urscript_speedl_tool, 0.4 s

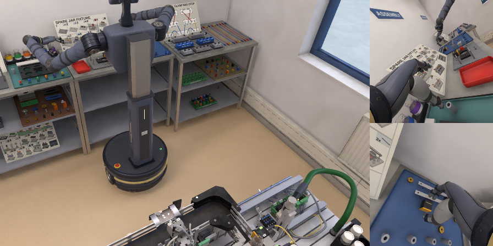R -379 1142 2417, 0 100 -1, -34 1 94, 48, tips 15 15 124, 23 78 125, 6 78 125, -10 40 66, -21 39 59. L -853 1105 2038, 33 86 38, -56 50 -66, 96, tips 15 12 123, 21 -106 124, 4 -106 125, -13 -107 122, -28 -104 102. Base. Camera 1247, 5 65 76, 100 -8 0

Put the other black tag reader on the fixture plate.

speedl(in_tool([-0.058, 0.060, 0.055, 0.00, 0.00, -0.39]), a=5) # right
rq_move(127) # right
set_thumb([0.000, 0.000, 0.000]) # right
set_index([0.000, 0.000, 0.000]) # right
set_middle([0.000, 0.000, 0.000]) # right
set_ring([0.000, 0.000, 0.000]) # right
set_little([0.000, 0.000, 0.000]) # right
speedl(in_tool([0.000, 0.000, 0.000, 0.00, 0.00, 0.00]), a=5) # left
rq_move(0) # left
set_thumb([0.000, 0.000, 0.000]) # left
set_index([0.000, 0.000, 0.000]) # left
set_middle([0.000, 0.000, 0.000]) # left
set_ring([0.000, 0.000, 0.000]) # left
set_little([0.000, 0.000, 0.000]) # left
set_base([0.000, 0.000, 0.000])
